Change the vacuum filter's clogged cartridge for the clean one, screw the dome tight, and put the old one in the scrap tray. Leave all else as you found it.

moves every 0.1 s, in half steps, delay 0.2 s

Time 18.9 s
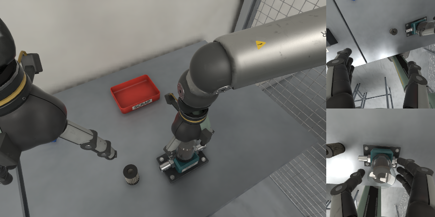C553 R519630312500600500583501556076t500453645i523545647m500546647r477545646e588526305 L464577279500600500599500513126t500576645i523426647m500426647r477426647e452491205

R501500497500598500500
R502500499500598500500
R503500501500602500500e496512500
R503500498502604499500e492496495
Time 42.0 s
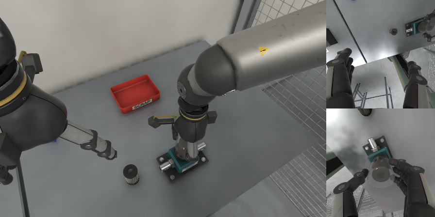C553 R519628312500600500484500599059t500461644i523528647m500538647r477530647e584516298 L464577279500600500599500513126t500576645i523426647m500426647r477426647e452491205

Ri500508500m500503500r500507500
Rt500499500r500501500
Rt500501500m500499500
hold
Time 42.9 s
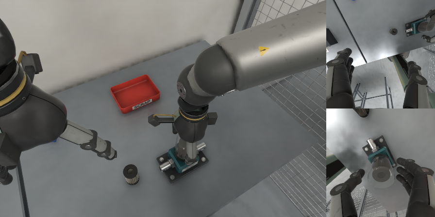C553 R519628312500600500494500600076t500452644i523545646m500546646r477546646e584516299 L464577279500600500599500513126t500576645i523426647m500426647r477426647e452491205

R503498498500564500500
R503498498500568500500
R503500498500572500500
R502502496500576500500
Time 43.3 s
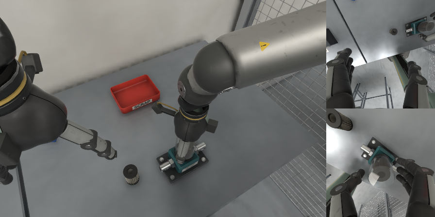C553 R519628312500600500538500592076t500452644i523545646m500546646r477546646e586520302 L464577279500600500599500513126t500576645i523426647m500426647r477426647e452491205

R502500499500582500500
R502498499500584500500
R501498497500586500500
R502498496500592500500
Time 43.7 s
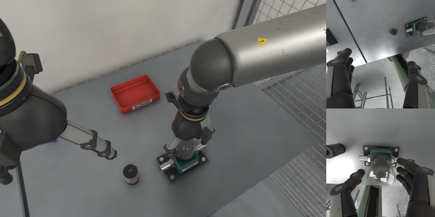C553 R519628312500600500583500555076t500452644i523545646m500546646r477546646e588525305 L464577279500600500599500513126t500576645i523426647m500426647r477426647e452491205

R503500498500594500500
R502500499500596500500
R502498499502596499500e496510500
R502498499502600499500e495502499
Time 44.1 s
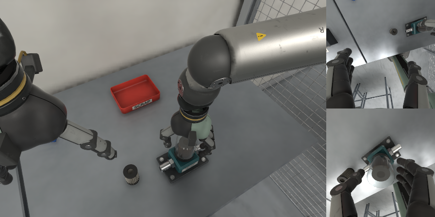C553 R519629312500600500599500489076t500452644i523545646m500546646r477546646e589531308 L464577279500600500599500513126t500576645i523426647m500426647r477426647e452491205

R502498499500602500500e496500498
R502498499500604500500e496500498
R503498498500604500500e496502498
R502498496500602500500e495498496
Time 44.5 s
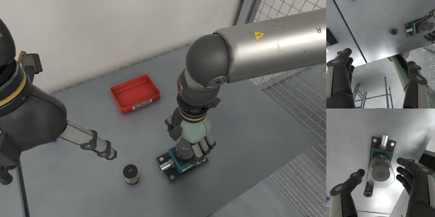C553 R519629312500600500564500423076t500452644i523545646m500546646r477546646e589533308 L464577279500600500599500513126t500576645i523426647m500426647r477426647e451491205

R502500496500602500500e496500498
R503498498500604500500e496498498
R503498498500602500500
R503498498500602500500e497504499
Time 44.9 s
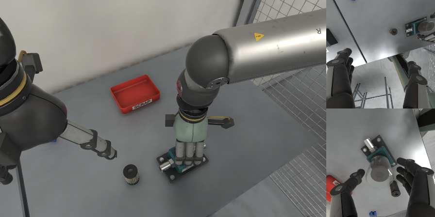C553 R519629312500600500493500400076t500452644i523545646m500546646r477546646e589532308 L464577279500600500599500513126t500576645i523426647m500426647r477426647e452491205

R503500498500600500500e496494498
R503500498500598500500e496498498
R502498496500594500500e497506499
R501498497500594500500e497504499
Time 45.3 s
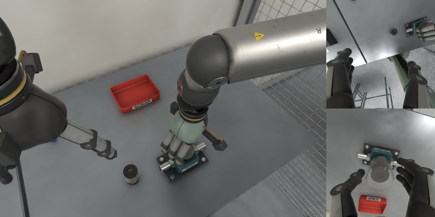C553 R519629312500600500426500433076t500452644i523545646m500546646r477546646e589532308 L464577279500600500599500513126t500576645i523426647m500426647r477426647e452491205

R502498499500590500500e497502499
R503500498500588500500e497502499
R503500498500582500500e497500499
R502498499500580500500e496498498
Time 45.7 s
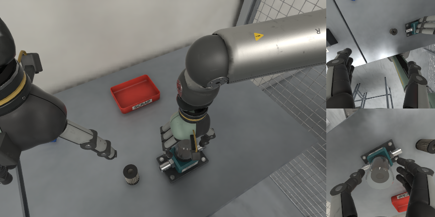C553 R519629312500600499400500495076t500452644i523545646m500546646r477546646e589533308 L464577279500600500599500513126t500576645i523426647m500426647r477426647e452491205

R502498499500574500500
R502498499502572499500
R502498499500566500500e498506501
R502500499501560502500e498494497
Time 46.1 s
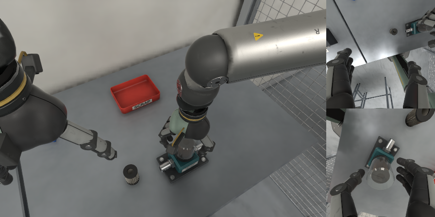C553 R519629312500600499414501551076t500452644i523545646m500546646r477546646e589533308 L464577279500600500599500513126t500576645i523426647m500426647r477426647e452491205

R503498498503554501500
R503498498500546500500
R503498498500528500500
hold
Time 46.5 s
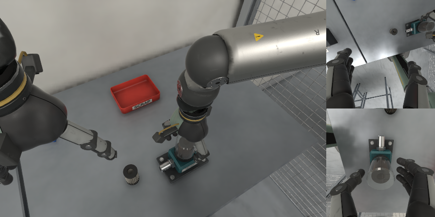C553 R519629312500600500444500583076t500452644i523545646m500546646r477546646e589534308 L464577279500600500599500513126t500576645i523426647m500426647r477426647e452492204

hold
hold
Rt500503500i500496500m500496500r500496500
Rt500505500i500495500m500495500r500495500
R502498499t500505500i500495500m500495500r500495500
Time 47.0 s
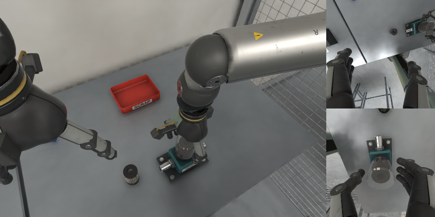C553 R519629312500600500451500587076t500452644i523545646m500546646r477546646e590536309 L464577279500600500599500513126t500576645i523426647m500426647r477426647e452492204

Rt500505500i500495500m500495500r500495500
Rt500505500i500495500m500495500r500495500
Rt500505500i500495500m500495500r500495500
Rt500505500i500495500m500495500r500495500
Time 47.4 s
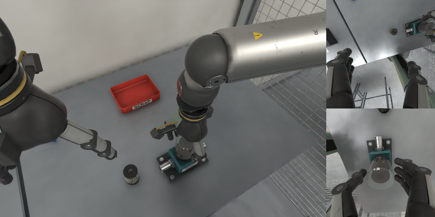C553 R519629312500600500451500587065t500458644i523539646m500540646r477540646e589536309 L464577279500600500599500513126t500576645i523426647m500426647r477426647e452492204

Rt500505500i500495500m500495500r500495500
Rt500505500i500495500m500499500r500495500
Rt500501500i500495500r500495500
Rt500499500i500495500r500495500
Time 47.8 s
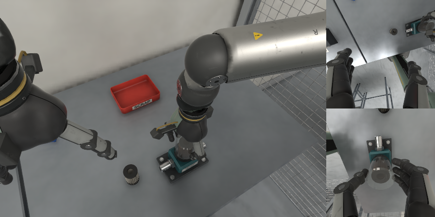C553 R519629312500600500451500587056t500462645i523534646m500536647r477534646e589536309 L464577279500600500599500513126t500576645i523426647m500426647r477426647e452492204

Ri500495500r500495500
Ri500495500r500495500
Ri500495500r500495500
Ri500495500r500501500
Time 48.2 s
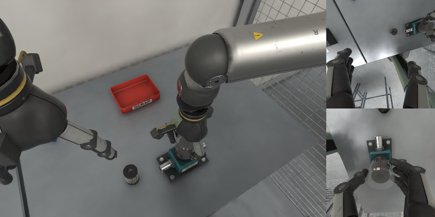C553 R519629312500600500451500587057t500462645i523528646m500537647r477529646e589535309 L464577279500600500599500513126t500576645i523426647m500426647r477426647e452492204

R503498498500492500500i500501500r500499500
R503498498500474500500t500513498i500495498m500494499r500493498
R502498496500458500500t500526494i500489497m500487498r500486497
R503496498500448500500t500534489i500482495m500482497r500483495e494480494
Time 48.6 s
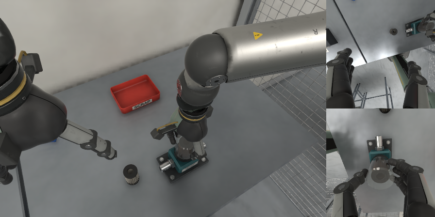C553 R519629313500600500447500585057t500462645i523526647m500536647r477528647e589535309 L464577279500600500599500513126t500576645i523426647m500426647r477426647e452492204

R503496498500440500500m500482496r500483495
R502496499500434500500t500533489i500482495m500480496r500481495
R502494499498428501500
R502494499498426501500e493476488
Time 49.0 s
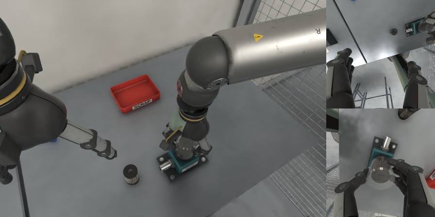C553 R519629312501600500417501556052t500465644i523524646m500535646r477526646e589532308 L464577279500600500599500513126t500576645i523426647m500426647r477426647e451491205

R502494499500422500500
R502494499500422500500
R502494499500422500500
R502492499501422502500e490472483
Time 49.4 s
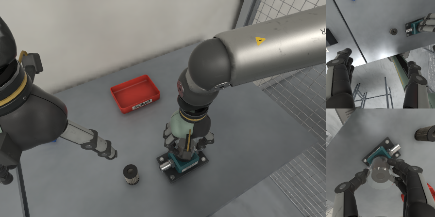C553 R519629312501600500400501502052t500465644i523524646m500535646r477526647e588527306 L464577279500600500599500513126t500576645i523426647m500426647r477426647e452491205

R502492499501422502500
R502496496500428500500
R502498496500432500500e491496494
R501498497500438500500
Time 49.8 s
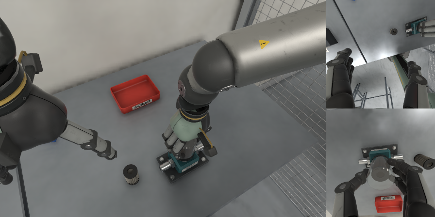C553 R519628312500600500415500447052t500465644i523524646m500535646r477526647e587521303 L464577279500600500599500513126t500576645i523426647m500426647r477426647e452491205

R502498499500444500500e495502499
R502498496500452500500e498508504
R502498496500468500500
R502498499500486500500
